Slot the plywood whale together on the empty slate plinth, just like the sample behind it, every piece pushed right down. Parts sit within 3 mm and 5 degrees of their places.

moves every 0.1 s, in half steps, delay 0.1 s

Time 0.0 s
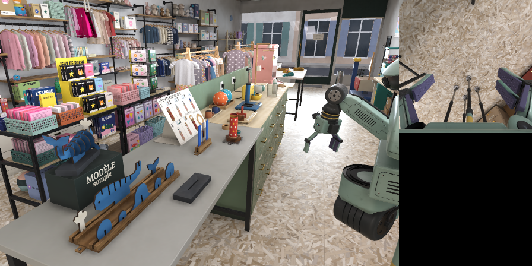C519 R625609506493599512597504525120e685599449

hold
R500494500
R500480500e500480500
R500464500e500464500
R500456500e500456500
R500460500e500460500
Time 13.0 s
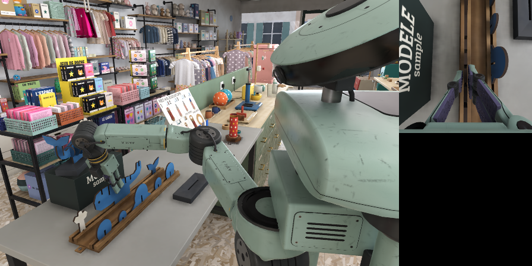C519 R425624464516592537592500461006e505575436

hold
hold
hold
hold
hold
R500484500
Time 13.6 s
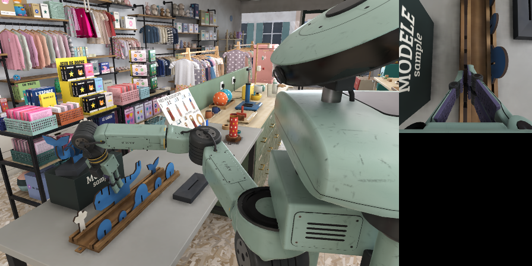C519 R425624464516592537592500461005e505575436

R500468500
R500448500
R504436501
R515428505
R532434513
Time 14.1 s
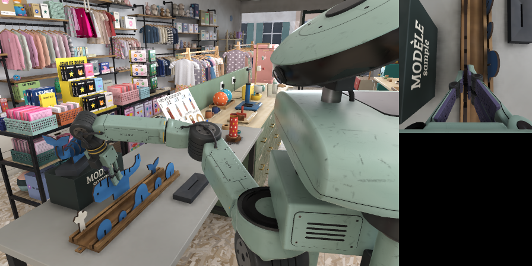C519 R426611464516592537592500461005e506568434

R553444521500502500500
R572458527
R587472535
R598482539500502500500
R600492537
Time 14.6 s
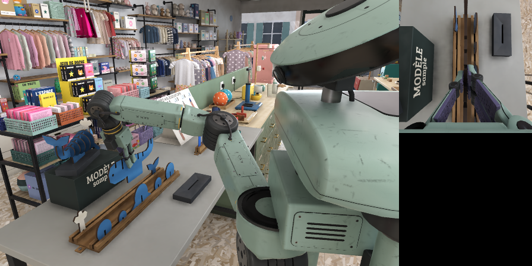C519 R443601471515592537592500460005e524562437

R600498537
R598506537498502498500
R598514539
R600520539
R595524536500502500500e580522496
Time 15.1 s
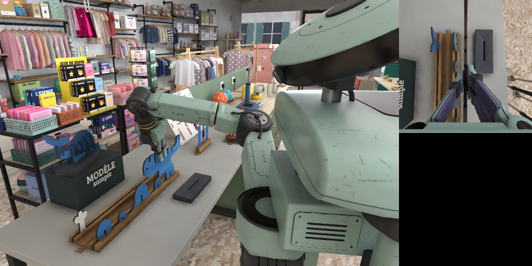C519 R472603482516592536591500459005e548564437

R591534535
R575538530500502500500
R557540522
R540540515
R523534509
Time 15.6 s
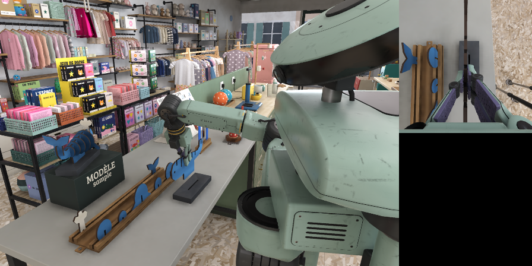C519 R489611488516592536591500458005e564570435

R509526504
R500512500
hold
hold
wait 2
R500502498
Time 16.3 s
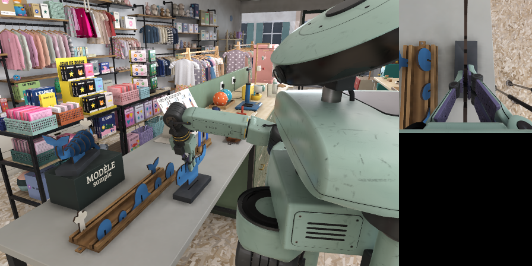C519 R491616489517592536591500458005e565572435

R503506496
R503508495
R503510496
R500510498
R500510500
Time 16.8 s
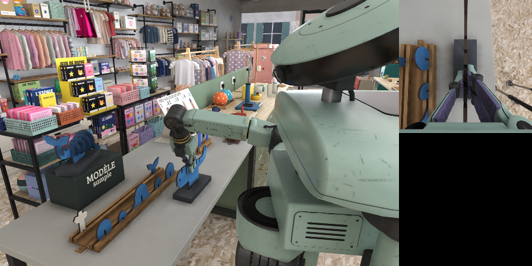C519 R492618488517592536591500458005e566573435

R500510500
R500510500
R500510500
R500508500
R500506500
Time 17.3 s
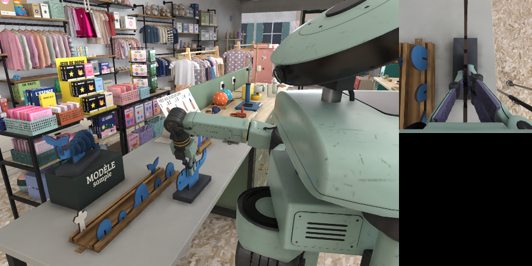C519 R492621488517592536591500458005e566574436

R500506500
R500508500
R502508500
R502512500
R502516502
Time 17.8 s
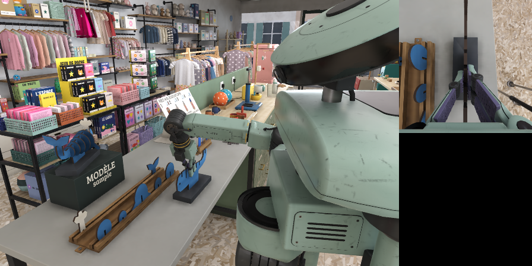C519 R491622488516592537591501458005e566574436

R502514502
R500508500
R500506500
hold
hold
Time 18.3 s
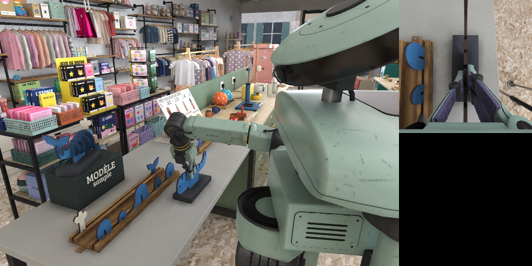C519 R491624488516592536591500458005e566576436

R502502500
R502500500500500500518
hold
hold
hold
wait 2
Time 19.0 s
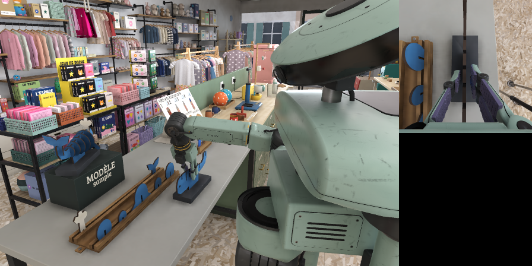C519 R492624488517592536591500458024e566576436

R500496500
R500484500
R500468500
R498448500
R495436495
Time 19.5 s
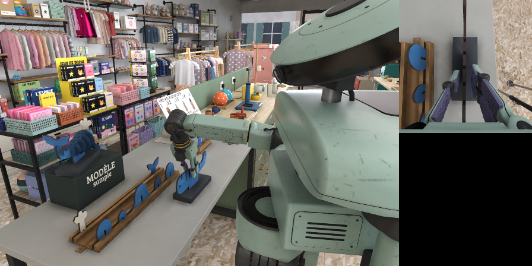C519 R492618488516592536591500458024e566572435

R485438483
R472452470
R454474456
R437494442500498500500
R421506438
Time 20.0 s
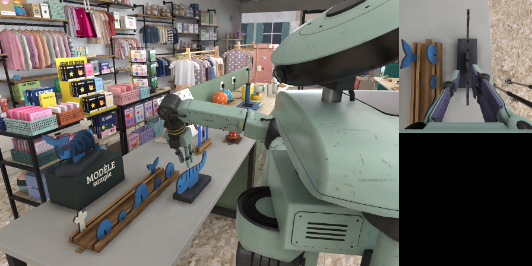C519 R482607479516592537591501458024e559566435

R410510440500498498500
R403512447
R401512455500498500500
R404512461
R412510469500498502500e417510505
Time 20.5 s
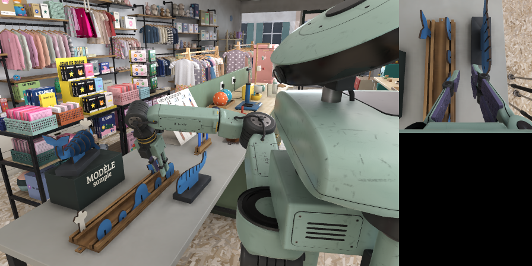C519 R460610467517591537591500460024e537565438

R429506477
R452504486500498500500
R475502493
hold
hold
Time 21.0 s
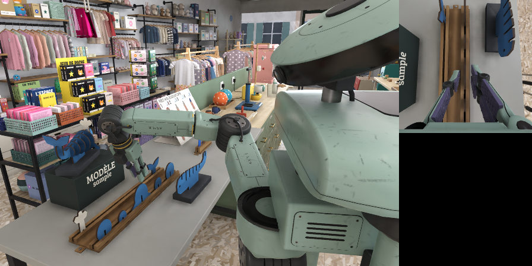C519 R446611462516591537592499460024e526566438

hold
hold
R498508498
R499518496
R499530496
